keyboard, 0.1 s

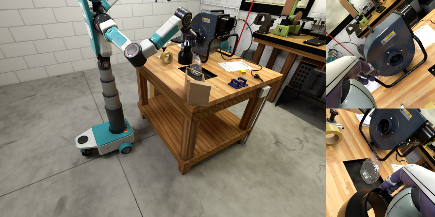R 146 338 1071, 0 100 1, 51 -1 86, 59, tips 15 10 123, 22 83 123, 4 86 123, -13 80 119, -28 79 107. L 1 116 1490, 0 100 0, -87 0 -49, 93, tips 15 10 122, 21 -103 119, 4 -105 123, -13 -106 119, -28 -102 98. Camera 1487, 1 62 79, 100 -1 0

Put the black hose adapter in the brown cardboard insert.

R> d10 s20 x15
